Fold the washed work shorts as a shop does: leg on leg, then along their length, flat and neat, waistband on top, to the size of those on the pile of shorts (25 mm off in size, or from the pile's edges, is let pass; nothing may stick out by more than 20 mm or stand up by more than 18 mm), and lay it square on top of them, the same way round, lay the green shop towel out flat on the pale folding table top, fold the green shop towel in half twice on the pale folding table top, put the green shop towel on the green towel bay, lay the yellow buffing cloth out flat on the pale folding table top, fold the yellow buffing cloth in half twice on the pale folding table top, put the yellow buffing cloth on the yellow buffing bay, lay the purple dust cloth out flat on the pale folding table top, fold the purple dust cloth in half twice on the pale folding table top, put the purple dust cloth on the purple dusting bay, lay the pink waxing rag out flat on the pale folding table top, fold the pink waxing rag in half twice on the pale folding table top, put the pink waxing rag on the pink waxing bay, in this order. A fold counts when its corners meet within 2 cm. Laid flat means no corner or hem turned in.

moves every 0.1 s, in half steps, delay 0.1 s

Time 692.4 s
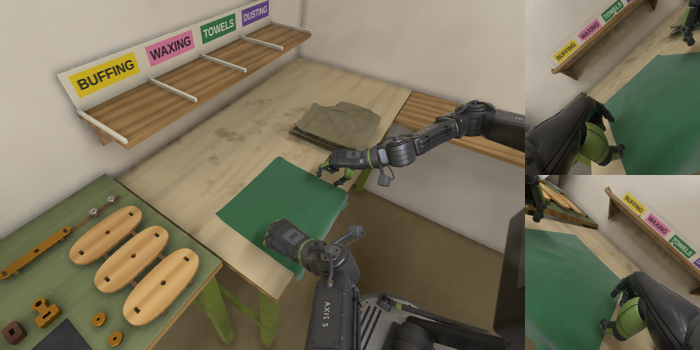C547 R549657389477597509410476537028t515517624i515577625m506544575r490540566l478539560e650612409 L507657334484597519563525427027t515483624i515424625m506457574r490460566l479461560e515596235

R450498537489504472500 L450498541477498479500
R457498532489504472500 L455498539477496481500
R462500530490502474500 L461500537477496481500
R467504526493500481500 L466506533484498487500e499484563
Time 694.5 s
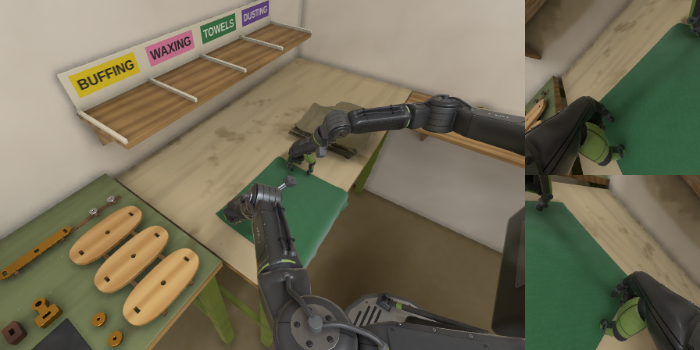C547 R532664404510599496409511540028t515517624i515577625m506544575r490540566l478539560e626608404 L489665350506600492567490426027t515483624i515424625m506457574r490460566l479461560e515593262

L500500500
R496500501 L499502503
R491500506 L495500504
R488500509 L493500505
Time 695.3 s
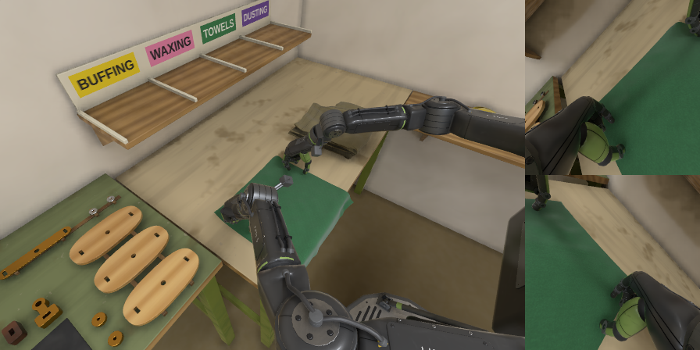C547 R529665406510599495409511540027t515517624i515575625m506544575r490540566l478539560e623608402 L486665352506600492567490426027t515483624i515426625m506457574r490460566l479461560e515594265

L500502500i499496501
Ri499504500
Ri499504500 Li500496500
Ri500505500 Li500496500
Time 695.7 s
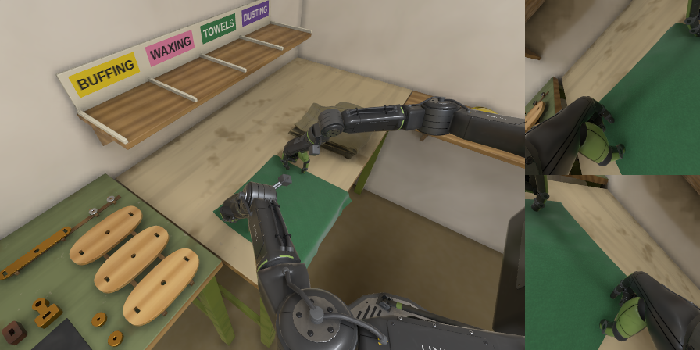C547 R528665407510599496409511540027t515517624i515574625m506544575r490540566l478539560e622608401 L486665352506600493567491426027t515483624i515425626m506457574r490460566l479461560e515594265

R502502499 Li500495500
hold
Ri500504501 L501502497499500498500
hold
hold
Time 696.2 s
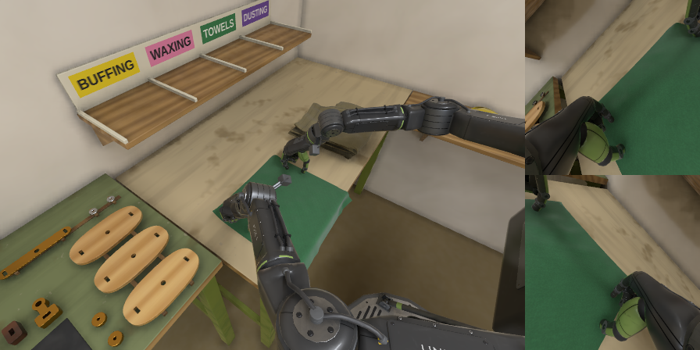C547 R528665407510599496409511540028t515517624i515576626m506544575r490540566l478539560e622608401 L486665352507600493567490426028t515483624i515423625m506457574r490460566l479461560e515594265

Ri499504500 L502502499
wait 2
R504494499 L503492497
R504482499 L502482495
R506472498i500501500 L504472494i500499500
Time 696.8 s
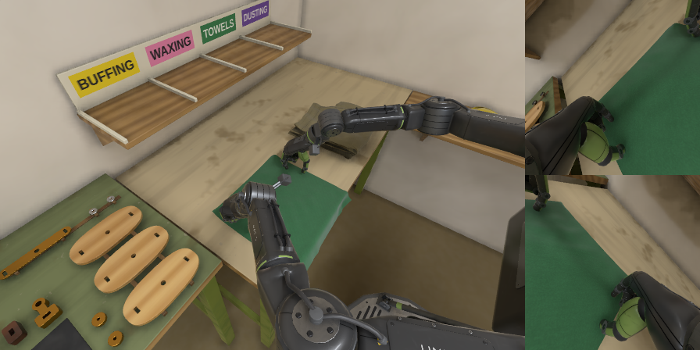C547 R528664407510599496409511540029t515517624i514579626m506544575r490540566l478539560e622608401 L486664352507599493567490426029t515483624i515421625m506457574r490460566l479461560e515594265

R510468494501500502500i501497500 L510468492501500502500i500502500
R520470486504498511500 L519470484509500507500i500503500
R529476480508496520500 L529476476517502515500
R540480471510496526500 L542480464520502518500
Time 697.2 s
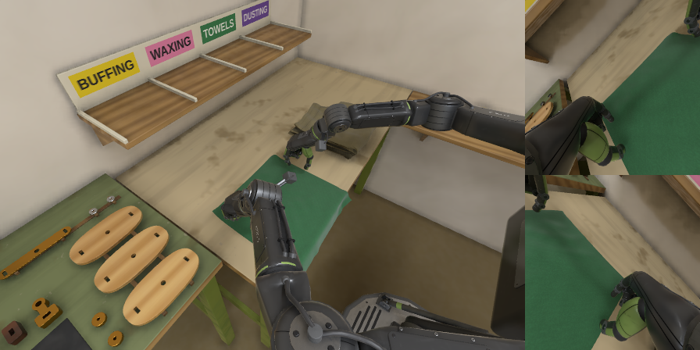C547 R530658405504600498408505539028t515517624i515577626m506544575r490540566l478539560e626606404 L488659350503600497567496426028t515483624i515423626m506457574r490460566l479461560e514591260

R549482461509496529500 L553482455522502517500
R559484453509494529500 L564484444523504519500e503512415
R566486450510494526500e581516513 L570488438523504519500
R570490449511496528500 L573490434522502517500
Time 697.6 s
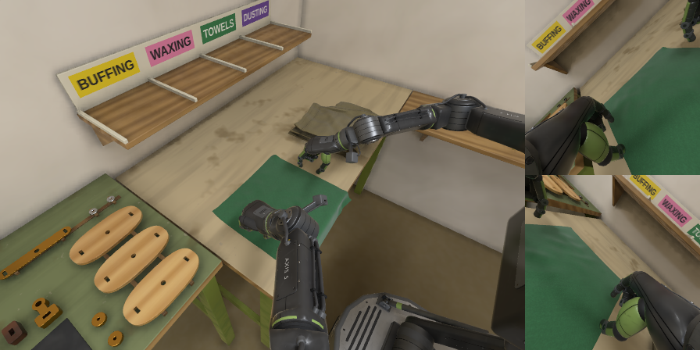C547 R540655397483598506408482535028t515517624i515577626m506544575r490540566l478539560e642610409 L499655340488598513564518425028t515483624i515423626m506457574r490460566l479461560e514592243

R571494450509496529500 L571490435522502517500
R573498450508494527500 L569496434521504520500
R573498452510494526500 L565498436521504520500
R570504453509496529500 L563506443523502519500
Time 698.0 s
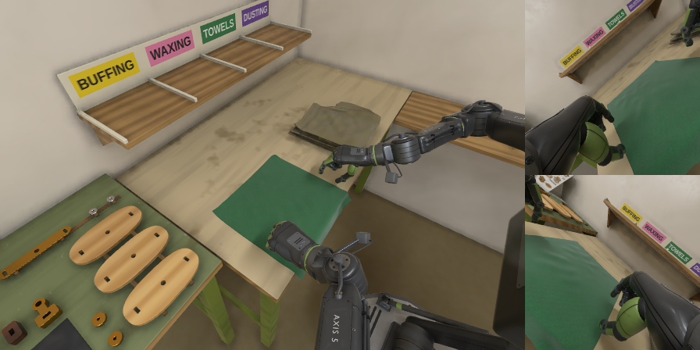C547 R557653385461591513414458529028t515517624i515577626m506544575r490540566l478539560e665616408 L515653325474591532558541430028t515483624i515423626m506457574r490460566l479461560e520600220

R567512456509496529500e577524478 L561514448523500519500e527532455
R567528456509496529500 L560528450523500519500
R566542455509496529500 L557540454523500519500
R552548462509496529500 L547548466523500519500
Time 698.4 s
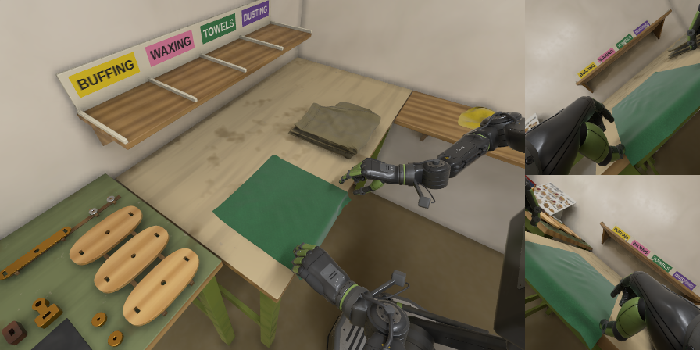C547 R569656377444581517423441524028t515517624i515577626m506544575r490540566l478539560e678621404 L526656316463581545552558437028t515483624i515423626m506457574r490460566l479461560e525605213

R535548473508496525500e539532467 L534550478520500518500
R518546486504498516500 L519544488513502510500
R507538495 L505536496
R501528502 L500528500e499510513
